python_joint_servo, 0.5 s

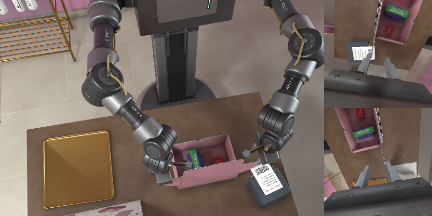R joints 98 13 -121 64 -66 28 -127, 622 -185 1036, -10 9 -99, 99 0 -10, 45. L joints 97 9 -118 61 -68 26 -125, 621 148 1031, -10 -9 -99, -100 -1 10, 40. Torso joints 867. Base. Camera 1062 -228 2391, -45 5 -89, 19 98 -4
right.servo_j([1.718, 0.231, -2.117, 1.113, -1.150, 0.487, -2.218])
right.gripper.move(0.045)
left.servo_j([1.686, 0.161, -2.063, 1.066, -1.185, 0.455, -2.183])
left.gripper.move(0.040)
torso.move(0.867)
base.move(0.000, 0.000, 0.000)

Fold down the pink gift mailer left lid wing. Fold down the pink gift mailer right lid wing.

right.servo_j([1.701, 0.148, -2.179, 0.940, -1.149, 0.570, -2.291])
right.gripper.move(0.040)
left.servo_j([1.674, 0.090, -2.130, 0.899, -1.176, 0.541, -2.275])
